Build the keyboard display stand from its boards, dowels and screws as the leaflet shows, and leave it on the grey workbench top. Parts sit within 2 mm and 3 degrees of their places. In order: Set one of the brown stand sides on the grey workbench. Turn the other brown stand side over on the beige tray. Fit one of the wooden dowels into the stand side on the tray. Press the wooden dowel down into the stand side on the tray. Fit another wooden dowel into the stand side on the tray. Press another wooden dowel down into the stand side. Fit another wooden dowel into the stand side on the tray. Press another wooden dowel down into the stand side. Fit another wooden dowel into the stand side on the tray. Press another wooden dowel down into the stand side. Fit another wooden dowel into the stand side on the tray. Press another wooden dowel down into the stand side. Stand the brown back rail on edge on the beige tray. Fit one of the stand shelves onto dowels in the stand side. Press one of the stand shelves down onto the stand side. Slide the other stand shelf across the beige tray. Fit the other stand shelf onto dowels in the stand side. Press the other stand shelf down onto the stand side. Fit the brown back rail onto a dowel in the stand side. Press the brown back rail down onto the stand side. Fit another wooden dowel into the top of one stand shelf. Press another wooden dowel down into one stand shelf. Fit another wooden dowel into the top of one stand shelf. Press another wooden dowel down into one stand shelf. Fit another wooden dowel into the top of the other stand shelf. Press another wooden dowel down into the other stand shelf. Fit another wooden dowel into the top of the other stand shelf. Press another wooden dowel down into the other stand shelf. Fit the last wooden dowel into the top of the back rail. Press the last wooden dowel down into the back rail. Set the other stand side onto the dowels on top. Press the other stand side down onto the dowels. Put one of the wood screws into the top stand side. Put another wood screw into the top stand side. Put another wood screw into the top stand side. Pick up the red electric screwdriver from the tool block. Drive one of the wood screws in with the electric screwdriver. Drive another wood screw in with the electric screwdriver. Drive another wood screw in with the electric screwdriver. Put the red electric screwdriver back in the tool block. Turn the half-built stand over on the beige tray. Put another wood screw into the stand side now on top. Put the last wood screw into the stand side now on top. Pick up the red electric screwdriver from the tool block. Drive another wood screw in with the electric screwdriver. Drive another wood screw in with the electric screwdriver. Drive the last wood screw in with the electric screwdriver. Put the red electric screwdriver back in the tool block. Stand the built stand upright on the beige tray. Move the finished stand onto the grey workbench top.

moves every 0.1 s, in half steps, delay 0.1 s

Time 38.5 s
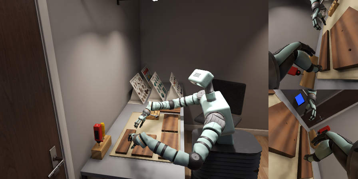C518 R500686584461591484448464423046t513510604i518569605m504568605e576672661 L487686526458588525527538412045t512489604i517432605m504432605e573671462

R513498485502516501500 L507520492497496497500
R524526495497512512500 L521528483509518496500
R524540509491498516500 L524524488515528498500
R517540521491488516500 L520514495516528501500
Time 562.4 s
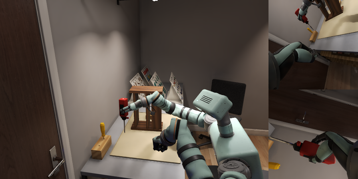C518 R482624513423550540443473422035t498514602i519559606m505563606e561644568 L524636425497600504562505422000t529446586i517465553m505467553e559628343

R508496500 L506500500
hold
R506496500 L506498502
hold
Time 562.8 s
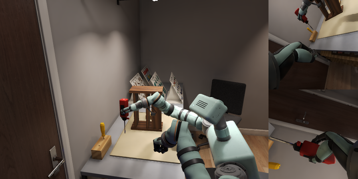C518 R483624513422548540443473422035t498514602i519559606m505563606e559646568 L525637425496600504562506422000t529446586i517465553m505467553e558631343

hold
R472510509
R447516518502498501500
R438516521504498501500
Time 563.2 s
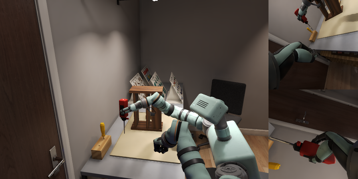C518 R478625514422549540443473422035t498514602i519559606m505563606e558648567 L525637425497600504562505422000t529446586i517465553m505467553e558631343

R438512521
R438508521504500499500
R438506521504498499500
R438508521
